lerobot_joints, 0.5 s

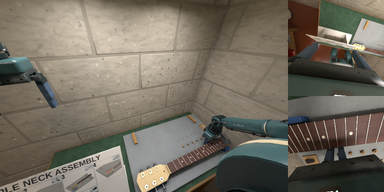R joints 18 81 -55 77 -90 52 -12, 314 -581 27, 0 1 -100, -8 100 1, 13. L joints 122 42 -92 99 117 -106 60, 414 184 488, 0 0 -100, 0 -100 0, 110. Torso joints 483. Base. Head -22 32. Camera 112 -33 650, 79 -32 -53, -37 -93 0
{"right_j1.pos": 18.1, "right_j2.pos": 81.3, "right_j3.pos": -55.1, "right_j4.pos": 77.1, "right_j5.pos": -90.0, "right_j6.pos": 52.3, "right_j7.pos": -12.0, "right_grip.pos": 12, "left_j1.pos": 122.5, "left_j2.pos": 42.3, "left_j3.pos": -91.6, "left_j4.pos": 98.6, "left_j5.pos": 117.5, "left_j6.pos": -105.9, "left_j7.pos": 59.9, "left_grip.pos": 100, "t1.pos": 483.1, "forward.pos": 0.0, "left.pos": 0.0, "turn_left.pos": 0.0, "pan.pos": -22.0, "tilt.pos": 32.1}

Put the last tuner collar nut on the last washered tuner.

{"right_j1.pos": 18.1, "right_j2.pos": 82.8, "right_j3.pos": -54.9, "right_j4.pos": 78.8, "right_j5.pos": -89.6, "right_j6.pos": 52.7, "right_j7.pos": -11.6, "right_grip.pos": 7, "left_j1.pos": 122.5, "left_j2.pos": 42.3, "left_j3.pos": -91.5, "left_j4.pos": 98.7, "left_j5.pos": 117.5, "left_j6.pos": -105.9, "left_j7.pos": 59.9, "left_grip.pos": 100, "t1.pos": 483.1, "forward.pos": 0.0, "left.pos": 0.1, "turn_left.pos": 0.0, "pan.pos": -22.0, "tilt.pos": 32.1}
